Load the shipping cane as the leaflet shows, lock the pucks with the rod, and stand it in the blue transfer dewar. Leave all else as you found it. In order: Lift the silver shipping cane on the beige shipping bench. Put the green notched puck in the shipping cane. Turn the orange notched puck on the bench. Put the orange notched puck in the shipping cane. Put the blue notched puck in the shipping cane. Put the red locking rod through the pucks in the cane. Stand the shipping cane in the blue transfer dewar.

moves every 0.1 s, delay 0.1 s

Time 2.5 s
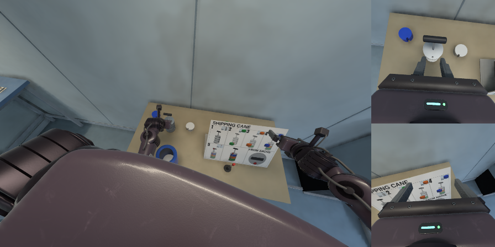C559 R614629310527563572593500464110e614576184 L467671355510582556598500482036e451620234

R514488499
R506494499500501500500
hold
hold
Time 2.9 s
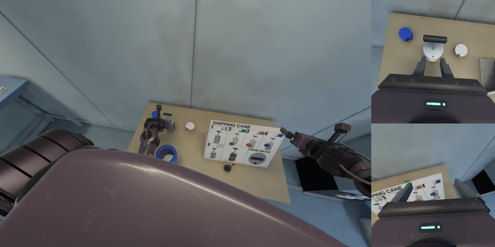C559 R621624310528564571593500463110e616573184 L467671355510582556598500482036e451620234

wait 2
R498499499
R497498498 L498499499
hold
R498499499
hold
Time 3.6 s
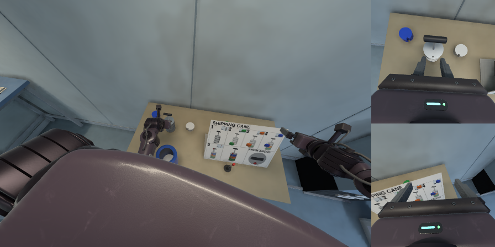C559 R621623310529564571593500463110e615573184 L467671354510582556598500482036e451620233

hold
Le491500502
Le473501505
Le460501508
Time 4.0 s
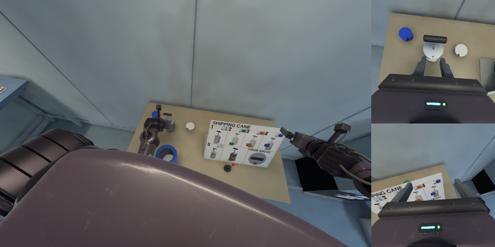C559 R621624310529564571593500462110e615573184 L467671354510582556598500482036e449620234

Le456499511
Le457496514
Le458494516
Le460493519
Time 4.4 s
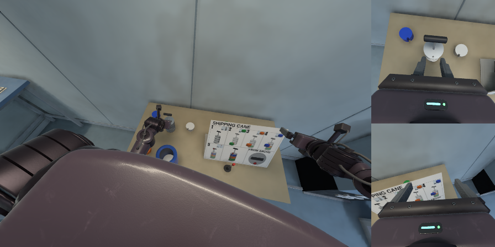C559 R621624310529564571593500462110e616573184 L467671354510582557598500482036e431619238

Le461491521
Le463488523
Le466486525
Le468484527
